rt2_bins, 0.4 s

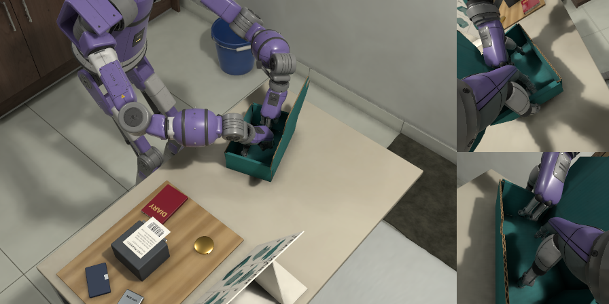R 579 -39 813, 2 1 -100, 37 93 2, 70, tips 14 -13 122, 15 101 125, 6 43 74, -10 40 66. L 542 81 835, -7 26 -96, -23 94 27, 21, tips 15 -31 124, 23 -66 124, 6 -67 124, -10 -42 60. Base. Camera 1220 -1007 2246, -39 49 -78, 80 60 -3

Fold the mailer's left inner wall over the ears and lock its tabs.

0 128 128 128 128 128 128 108 128 128 128 128 128 128 128 128 128 128 128 128 128 130 127 125 127 128 243 129 126 127 128 130 127 128 130 127 128 128 127 128 128 128
